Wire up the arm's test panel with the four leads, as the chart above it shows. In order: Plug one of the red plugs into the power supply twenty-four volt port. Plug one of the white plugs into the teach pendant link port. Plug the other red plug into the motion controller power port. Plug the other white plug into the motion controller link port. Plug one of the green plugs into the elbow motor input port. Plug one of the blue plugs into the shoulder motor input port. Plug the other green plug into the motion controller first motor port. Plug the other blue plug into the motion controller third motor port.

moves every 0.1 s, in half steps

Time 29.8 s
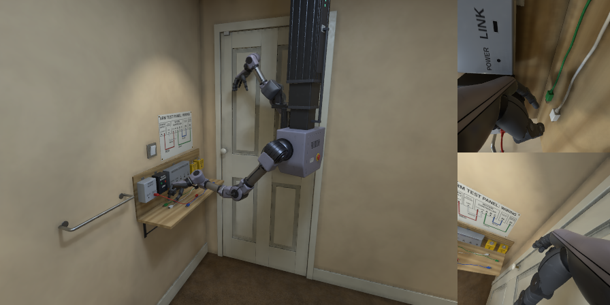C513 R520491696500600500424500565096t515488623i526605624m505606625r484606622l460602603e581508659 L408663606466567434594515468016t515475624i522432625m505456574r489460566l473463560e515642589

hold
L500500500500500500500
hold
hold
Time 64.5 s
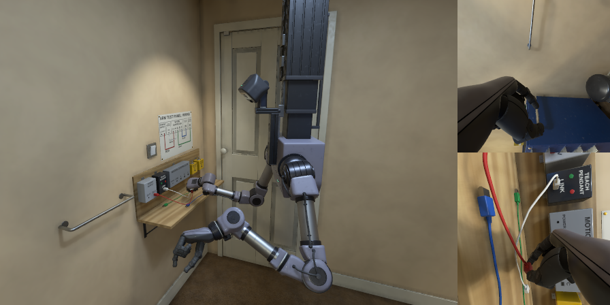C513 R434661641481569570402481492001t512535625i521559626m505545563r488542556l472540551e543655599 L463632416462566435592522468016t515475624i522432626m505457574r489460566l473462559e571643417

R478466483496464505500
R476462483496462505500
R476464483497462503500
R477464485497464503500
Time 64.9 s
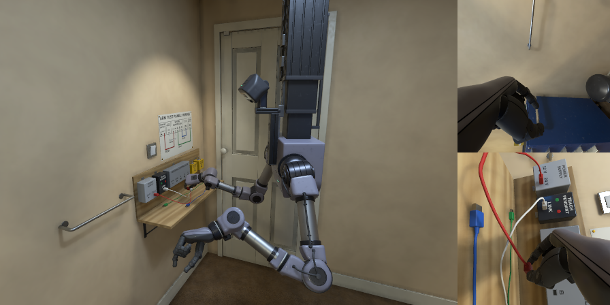C513 R429654637461569561408478467001t512535625i521559626m505545563r488542556l472540551e543653606 L463632416462566435592522468016t515475624i522432626m505457574r489460566l473462559e571643417

R477464485496464505500
R477464485494462505500
R475464484495462503500
R475464486497462503500
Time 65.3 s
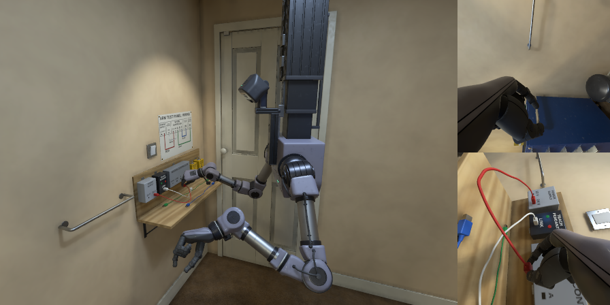C513 R423647633445569547421474445001t512535625i521559626m505545563r488542556l472540551e542649616 L463633416462566435592522468016t515475624i522432626m505457574r489460566l473462559e571643417

R475464484496462505500t507519494r500501500l500501500
R477466487496462505500
R477466487495464503500
R478470489495470503500
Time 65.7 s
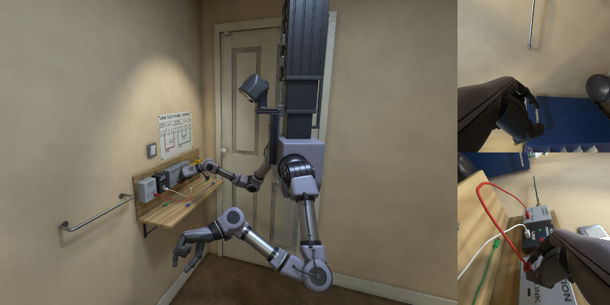C513 R418640629433568530438471427002t513535625i521559626m505545563r488543556l472540551e538643626 L463632416462566435592522468016t515475624i522432626m505457574r489460566l473462559e571643417

R484476491497476503500
R491488495498484501500
R496496499
hold
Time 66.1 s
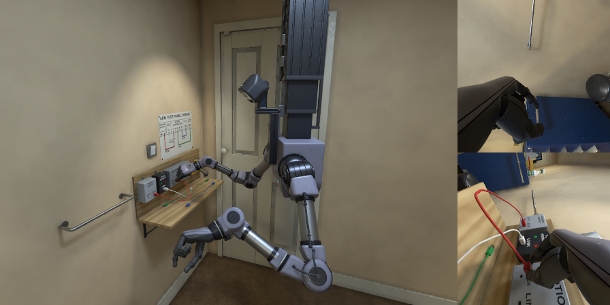C513 R416636628429567520448469420002t513535625i521559626m505545563r488543556l472540551e536639629 L463632416462566435592522468016t515475624i522432626m505457574r489460566l473462559e571643417

hold
hold
hold
R498512499500498500500
R498522501
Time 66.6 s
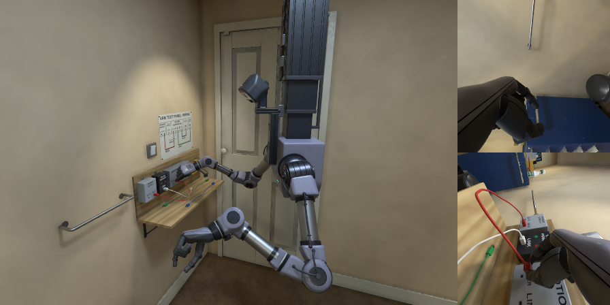C513 R415638628429567520449469420002t513535625i521559626m505545563r488543556l472540551e536639629 L463632416462566435592522468016t515475624i522432626m505457574r489460566l473462559e571643417

R495526503501496498500
R493524504501496498500
R489518503
R489512503
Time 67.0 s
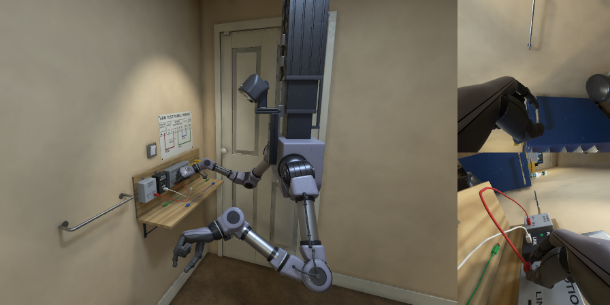C513 R413642628429568518450470419002t513535625i521559626m505545563r488543556l472540551e535639628 L463632416462566435592522468016t515475624i522432626m505457574r489460566l473462559e571643417

R493506502
hold
hold
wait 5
R496500501500498500500
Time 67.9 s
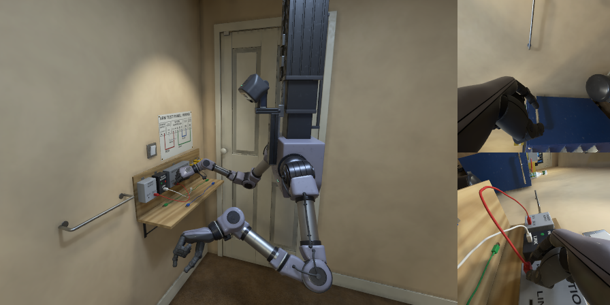C513 R413642629429568518450470419002t513535625i521559626m505545563r488543556l472540551e534639628 L463632416462566435592522468016t515475624i522432626m505457574r489460566l473462559e571643417

R493500502
R491498504
R491500504
R488500505t504519493
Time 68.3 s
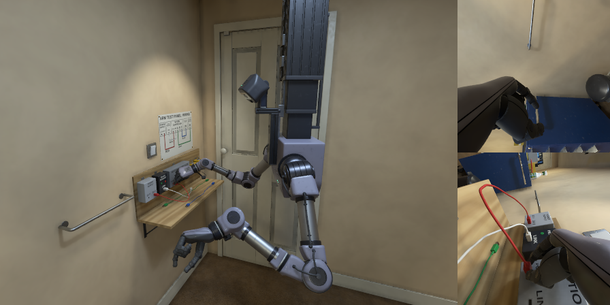C513 R412642629429568518451470418002t514535625i521559626m505545563r488543556l472540551e532638628 L463633416462566435592522468016t515475624i522432626m505457574r489460566l473462559e571643417

R486500504
R500498500
hold
hold
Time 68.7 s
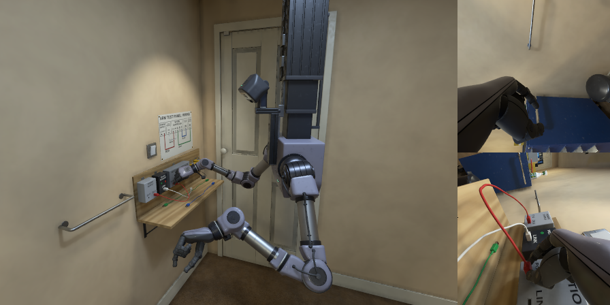C513 R411642629429568518451470418002t513535625i521559626m505545563r488543556l472540551e532638628 L463632416462566435592522468016t515475624i522432626m505457574r489460566l473462559e571643417

hold
hold
hold
R499500502t505521493i498479491
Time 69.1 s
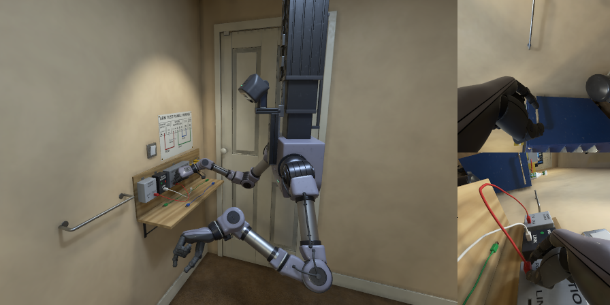C513 R411642629429568518451470419002t513535625i521559626m505545563r488543556l472540551e532638628 L463632416462566435592522468016t515475624i522432626m505457574r489460566l473462559e571643417

R497502503501498502500t506531487i497470484m500500501
R492502506502496507500t507535483i497466480
R488500507502496507500
R484498506m500500499
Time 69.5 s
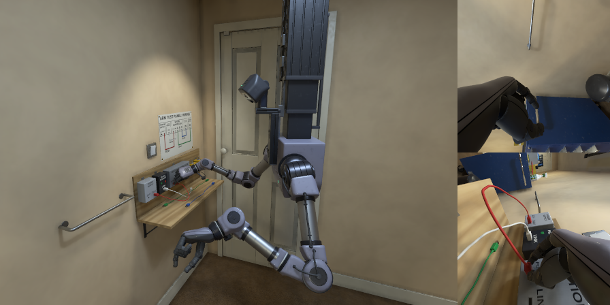C513 R411643630427566517453469417000t510536624i521557626m505545564r488543556l472540551e532637628 L463633416462566435592522468016t515475624i522432626m505457574r489460566l473462559e571643417

R479496506i497468482
R477494508
R474494509
R472494511
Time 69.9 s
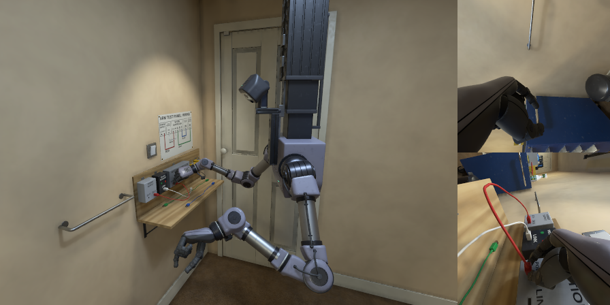C513 R410643630427566516453469417000t510536624i521557625m505545562r488543556l472540551e531637628 L464633416462566435592522468016t515475624i522432626m505457574r489460566l473462559e571643417

R469494512
R474494511
R495500503
hold
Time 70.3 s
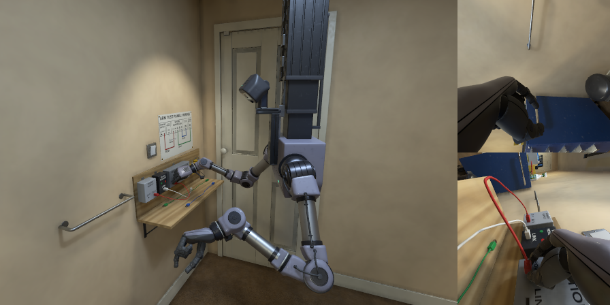C513 R409642630427566517453469417000t510536624i521557626m505545562r488543556l472540551e530637628 L463633416462566435592522468016t515475624i522432626m505457574r489460566l473462559e571643417

hold
hold
hold
hold
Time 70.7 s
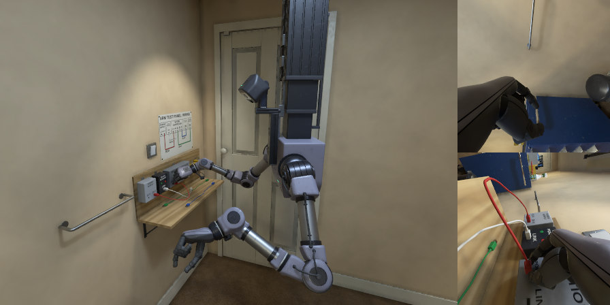C513 R409642630426566517453469417000t510536624i521557626m505545562r488543556l472540551e530637628 L463633416462566435592522468016t515475624i522432626m505457574r489460566l473462559e571643417

R495502503502500501500
R499502502
hold
hold
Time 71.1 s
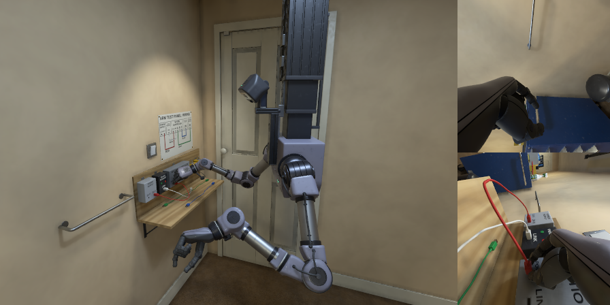C513 R409643630426565517453469417000t509537624i521557626m505545562r488543556l472540551e531637628 L463632416462566435592522468016t515475624i522432626m505457574r489460566l473462559e571643417

hold
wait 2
Rt506518494i498482492
R499500502t500499500i500499500
Ri500501500
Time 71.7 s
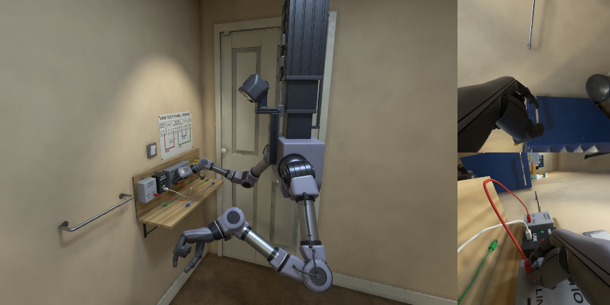C513 R409643630426565517453469417001t508536624i521558626m505545562r488543556l472540551e531637628 L463632416462566435592522468016t515475624i522432626m505457574r489460566l473462559e571643417

hold
Rt501500500i500500499
Rt500499500
R500500500t500495500i500503500m500500501
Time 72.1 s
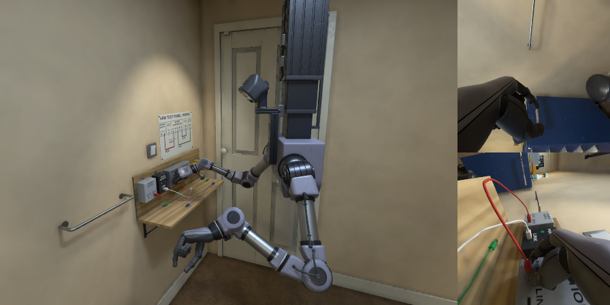C513 R409643630426565517453469417003t508534624i522561626m505545562r488543556l472540551e531637628 L463632416462566435592522468016t515475624i522432626m505457574r489460566l473462559e571643417

Rt504490500i501507500m500499505r500498504l500498504
Rt505491500i501510499m500499506r500497506l500499504
Rt505494500i501506499m500500506r500498507l500499504
Rt503498500i500501500m500500506r500499506l500499504
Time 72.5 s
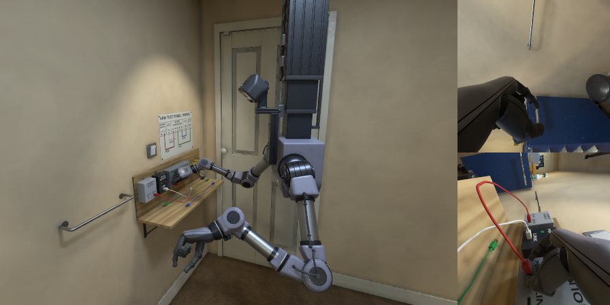C513 R409643630426565517453469417017t514525624i522569625m505544569r489540562l473539555e531637628 L463632416462566435592522468016t515475624i522432626m505457574r489460566l473462559e571643417

R501502498m500500505r500500504l500499504
Rm500499504l500499503
Rr500500501l500499502
hold
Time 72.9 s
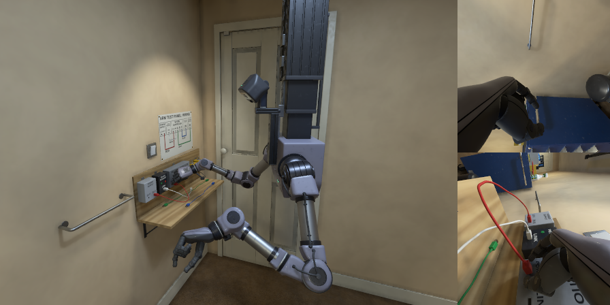C513 R409643630426565517453469417016t514525624i522568626m505543574r489540566l473537559e531637628 L463632416462566435592522468016t515475624i522432626m505457574r489460566l473462559e571643417

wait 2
R502500501505498497500
R502498499512494493500
R503498497522490490500
R505498497529490488500
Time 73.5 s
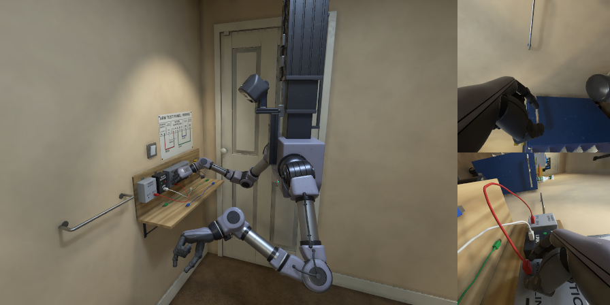C513 R410643630428567520456479413016t515525624i522568626m505543574r489540566l473537559e529637627 L463632416462566435592522468016t515475624i522432626m505457574r489460566l473462559e571643417

R505500497524490488500
R505500497518492489500
R502500499510496495500
hold
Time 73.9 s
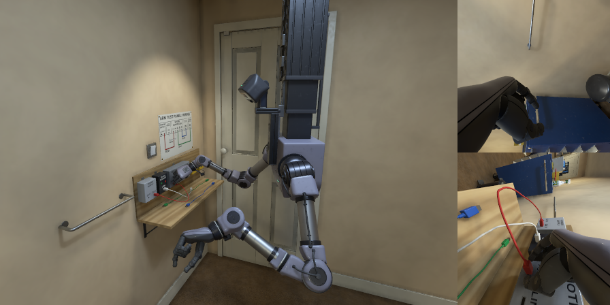C513 R411643630431568526460494409015t515525624i522568626m505543574r489540566l473537559e526636624 L463632416462566435592522468016t515475624i522432626m505457574r489460566l473462559e571643417

hold
hold
hold
Rt501502500i500497500
Rt501504500i500495500
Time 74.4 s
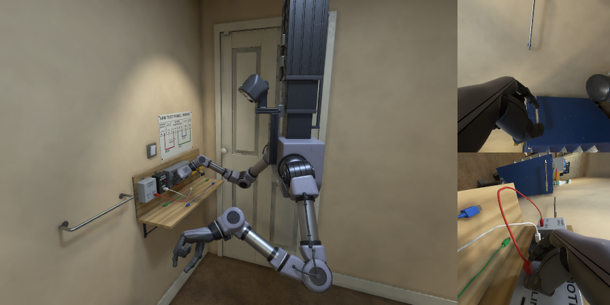C513 R411643630431568526460494409014t515526624i522566626m505543574r489540566l473537559e526636624 L463632416462566435592522468016t515475624i522432626m505457574r489460566l473462559e571643417

hold
Rt500503501i500495500
Rt500503501i500495500
Rt500503500i500495500
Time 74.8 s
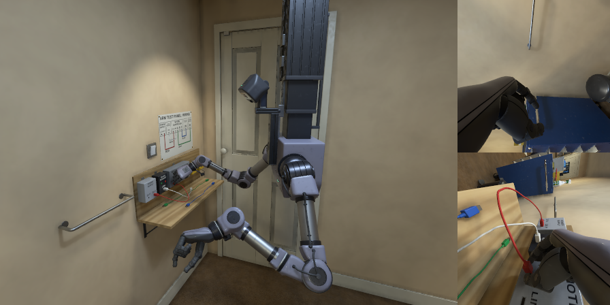C513 R411643630431568526460494409007t515530625i522561626m505543574r489540566l473537559e526636624 L463632416462566435592522468016t515475624i522432626m505457574r489460566l473462559e571643417

Rt500506500i500500499
Rt500506500
Ri500501500
Rt500502499i500495499
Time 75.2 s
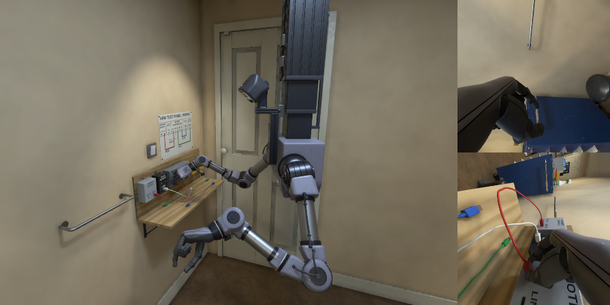C513 R411643630431568526460494409003t515534625i522563626m505543574r489540566l473537559e526636624 L463632416462566435592522468016t515475624i522432626m505457574r489460566l473462559e571643417

Rt500507497i499488497m500500498r500500498l500501498
Rt501512495i499483494m500500497r500500497l500500497
Rt502515495i499484494m500500497
Rm500500497r500500497l500500498
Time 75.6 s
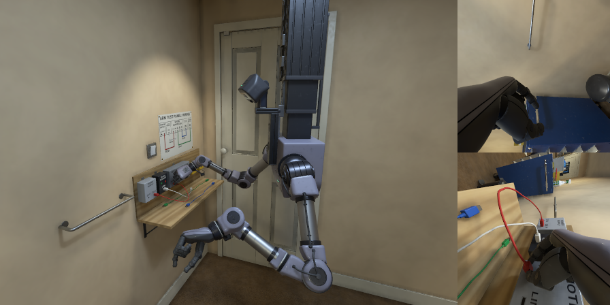C513 R411643630431568526460494409002t514535624i522559625m505543571r489540563l473537557e526636624 L463632416462566435592522468016t515475624i522432626m505457574r489460566l473462559e571643417

Rm500500497r500500497l500500498
Rm500500497l500500498
Rm500500497r500500497l500500498
R498498501499504498500t504525490i498476489m500500497r500501497l500501498
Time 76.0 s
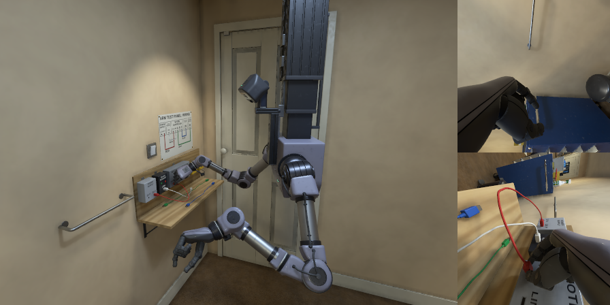C513 R411643630432568526459494409002t514535624i522559625m505543567r489540559l473538554e526636624 L463632416462566435592522468016t515475624i522432626m505457574r489460566l473462559e571643417

R491496502498508493500t506537481i497464479m500500497l500501498
R487494500498510491500t507538479i497463477l500501498
R485494502i497463477m500501498r500501499
R482496505m500501498r500501499l500501499
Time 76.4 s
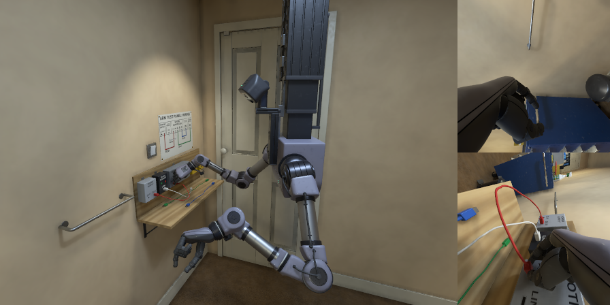C513 R411643630437572528455495411000t512536623i521558625m505544564r488542557l473539552e523636622 L463633416462566435592522468016t515475624i522432626m505457574r489460566l473462559e571643417

R477496506500502500500t510537480l500501499
R475494507t508537480m500501499r500501499
R472494509
R479496508
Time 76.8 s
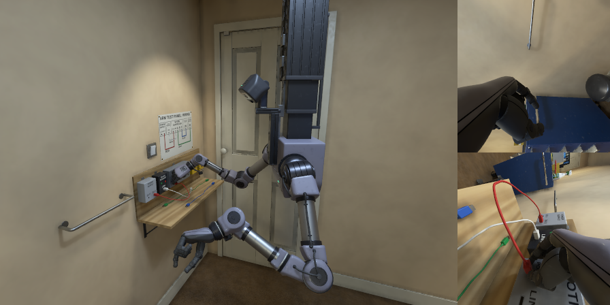C513 R409642630437573528454495411000t510537623i521558625m505545563r488543556l472540551e520635621 L463633416462566435592522468016t515475624i522432626m505457574r489460566l473462559e571643417

R474494511
R471494512
R493496502499500502500
R493498502
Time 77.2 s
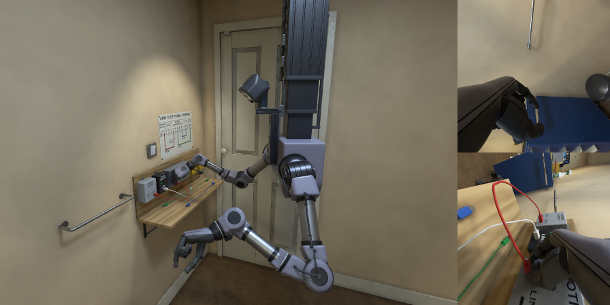C513 R409642630438573528453495412000t509538622i521558625m505545563r488543556l472540551e520635621 L463633416462566435592522468016t515475624i522432626m505457574r489460566l473462559e571643417

R491498504501498502500
hold
hold
hold
R493500504
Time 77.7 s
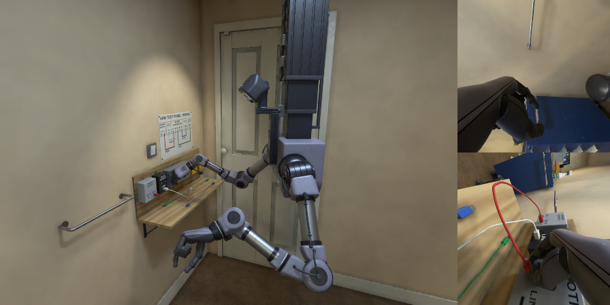C513 R409642630437572528454495411000t509538622i521558625m505545563r488543556l472540551e521635621 L463633416462566435592522468016t515475624i522432626m505457574r489460566l473462559e571643417

R495500503
hold
hold
hold
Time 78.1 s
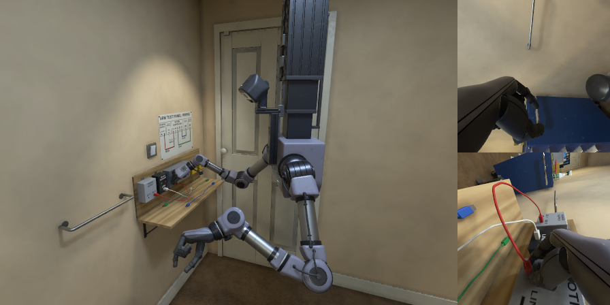C513 R409643630437572528454495411000t509538622i521558625m505545563r488543556l472540551e521635621 L463633416462566435592522468016t515475624i522432626m505457574r489460566l473462559e571643417

hold
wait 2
R498500501t509527487i498471484
R500500500t503510497i499489496
Rt500499500i500501500
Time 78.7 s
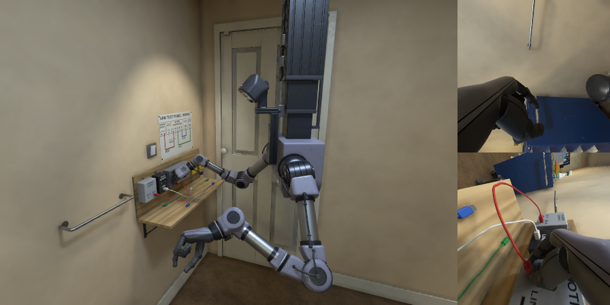C513 R409643630437572529454495411000t508538622i522559625m505545563r488543556l472540551e522635621 L463632416462566435592522468016t515475624i522432626m505457574r489460566l473462559e571643417

hold
Rt500499500
Ri500500499
Rt500497500i500502500
Rt503491501i501506500m500499503r500499503l500499502
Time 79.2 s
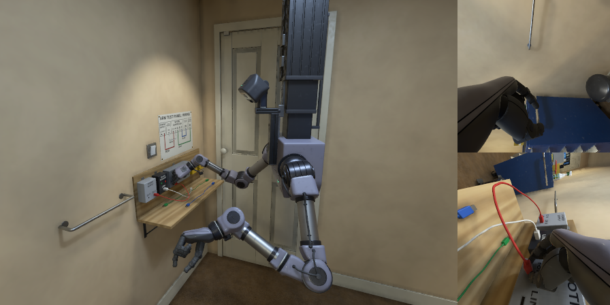C513 R409643630437572528454495411003t508536622i522562625m505545563r488543556l472540551e522635621 L463632416462566435592522468016t515475624i522432626m505457574r489460566l473462559e571643417

Rt505487501i501508500m500498507r500498506l500499504
Rt506490501i501506500m500498507r500497507l501498505
Rt504496501i500501500m500499507r500499505l500499505
R500500500502500501500t502500501m500500505r500500504l500499504
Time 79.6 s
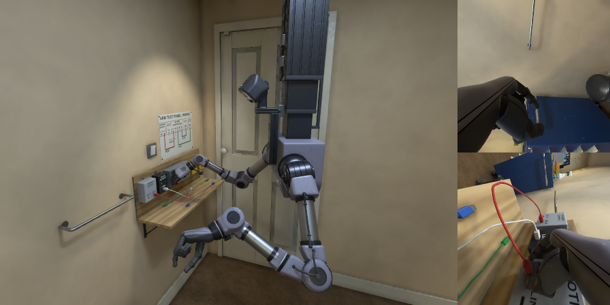C513 R409643630437572528454495411017t514524624i522569625m505543570r489540563l473538556e522635621 L463632416462566435592522468016t515475624i522432626m505457574r489460566l473462559e571643417

R501500498506498500500r500500503l500500503
R503502497513494500500
R505502497521492500500
R505504497525492499500
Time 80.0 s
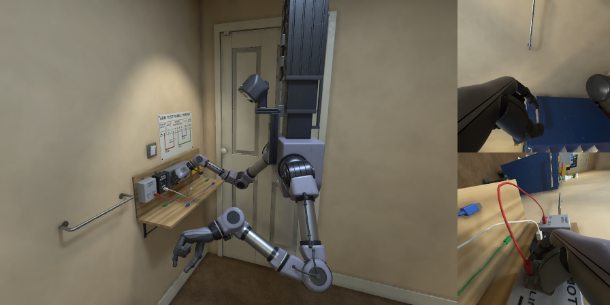C513 R409643630436569532457502410015t515525624i522568625m505543574r489540566l473538559e521636620 L463632416462566435592522468016t515475624i522432626m505457574r489460566l473462559e571643417

R506504495525492499500
R506502495523492499500m500500501
R504502499517494499500
R502500501511496499500
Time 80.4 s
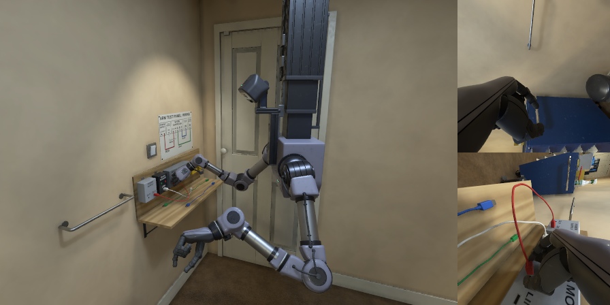C513 R411643630434564540462517409015t515525624i522568625m505543574r489540566l473538559e521637617 L463632416462566435592522468016t515475624i522432626m505457574r489460566l473462559e571643417

hold
hold
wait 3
Rt501504500i500497500
Rt500505500i499496500
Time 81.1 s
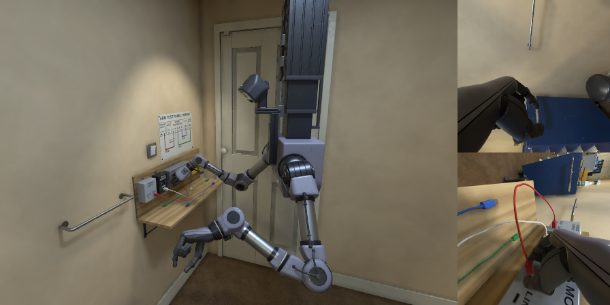C513 R411643630434564540463519409014t515526624i522567625m505543574r489540566l473538559e520637616 L463632416462566435592522468016t515475624i522432626m505457574r489460566l473462559e571643417

Rt500505500
Rt500505500i500496500
Rt500504500i499496500
Rt500505500i499496500
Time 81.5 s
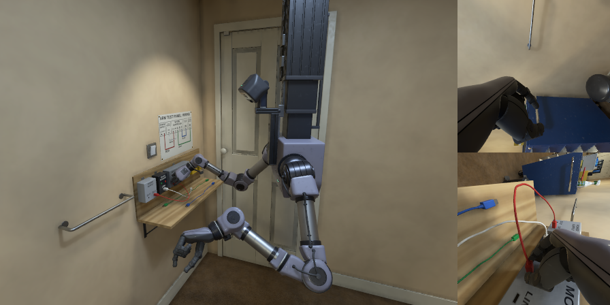C513 R410643630434564540463519409006t515532624i522563626m505543574r489540566l473538559e520637616 L463632416462566435592522468016t515475624i522432626m505457574r489460566l473462559e571643417

Rt500505500i500501500
R500500500t500505500i500501500
Rt500503499i499495499
Rt501507497i499487496m500500497r500500498l500500498
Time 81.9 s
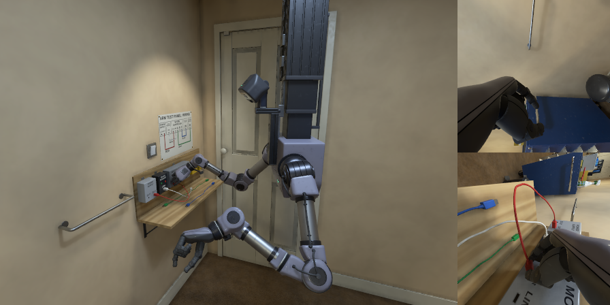C513 R411643630434564540463519409003t515535625i522563626m505543574r489540566l473538559e520637616 L463632416462566435592522468016t515475624i522432626m505457574r489460566l473462559e571643417

Rt501513495i498482494r500500497
Rt502515495m500500497l500500497
Rt502515495m500500497r500500497
Rm500500497r500500497l500500498
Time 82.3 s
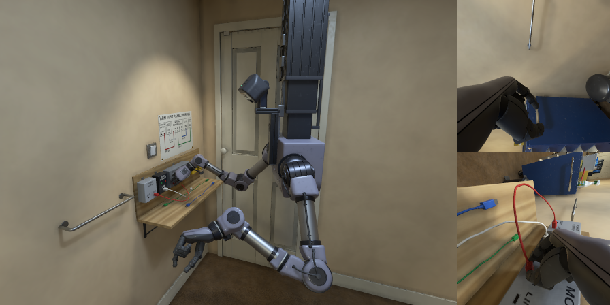C513 R411643629434564540463519409001t514535624i522560625m505543571r489540563l473538556e520637616 L463632416462566435592522468016t515475624i522432626m505457574r489460566l473462559e571643417

Ri499485494m500500497l500500498
Rt503515495m500500497r500500497l500500498
hold
R498500501501502502500t504525489i498475488m500500497r500501498l500501498
R494500500501504502500t506537481i497464479r500501498
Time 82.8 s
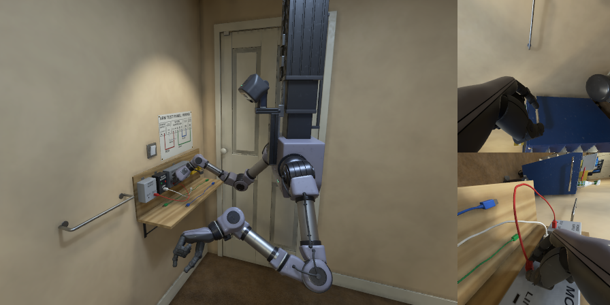C513 R410643630434563541462519409001t514536624i522560625m505543566r489540559l473538554e521638616 L463632416462566435592522468016t515475624i522432626m505457574r489460566l473462559e571643417

R489498501501506502500t507538479i497463477m500501498l500501498
R484496504i497463477m500501498r500501498
R482496505l500501499
R479494506m500501498r500501499l500501499
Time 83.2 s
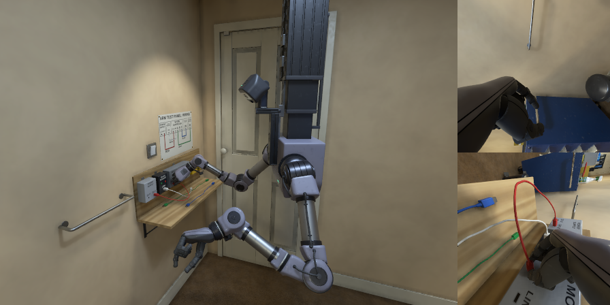C513 R410643630435563543460519410000t511538623i522559625m505544564r488542556l473539552e520638614 L463633416462566435592522468016t515475624i522432626m505457574r489460566l473462559e571643417

R477494506
R475492507
R470492510
R468490511
